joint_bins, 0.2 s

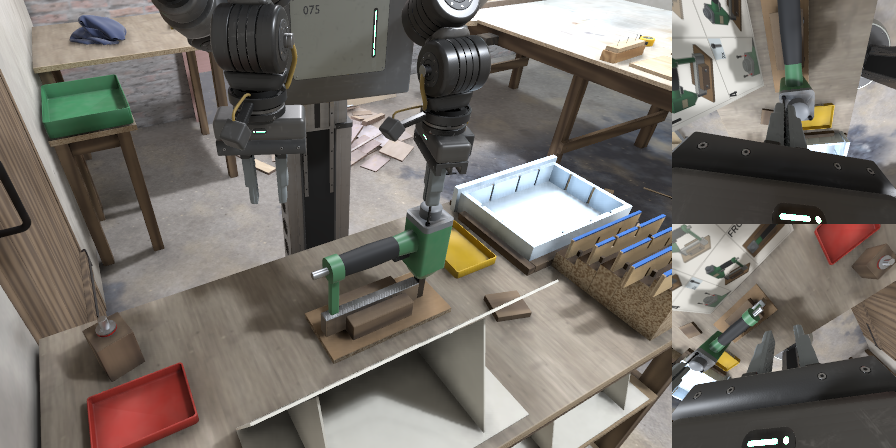R joints 128 24 -125 93 -71 34 -12, 559 -247 327, 0 0 -100, -25 -97 0, 28. L joints 121 -6 -125 78 -58 38 75, 564 12 272, 0 0 -100, -99 17 0, 3. Torso joints 755. Base. Camera 1093 -322 687, -75 25 -61, 31 95 1

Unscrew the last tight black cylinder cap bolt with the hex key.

128 127 128 127 128 128 127 65 134 126 116 133 146 132 48 0 128 128 128 128
